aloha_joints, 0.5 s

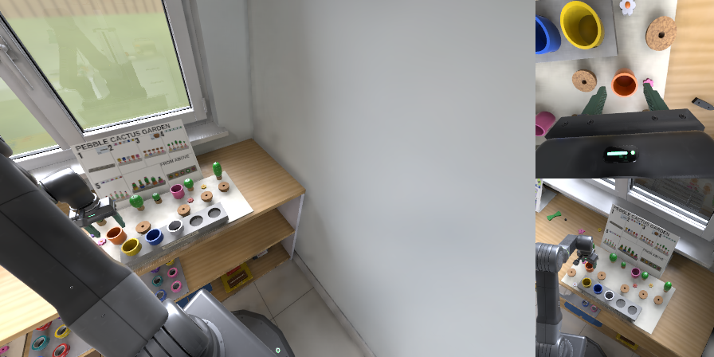R joints -1 45 86 0 49 23, 569 -59 81, 0 0 -100, 37 93 0, 67. Torso joints 405. Base. Camera -120 -67 702, 43 -59 -69, -81 -59 0
[-0.011, 0.778, 1.500, 0.000, 0.863, 0.394, 0.61, 0.405, 0.000, 0.000, 0.000]

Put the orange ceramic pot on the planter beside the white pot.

[-0.010, 0.820, 1.510, 0.000, 0.811, 0.393, 0.61, 0.405, 0.000, 0.000, 0.000]
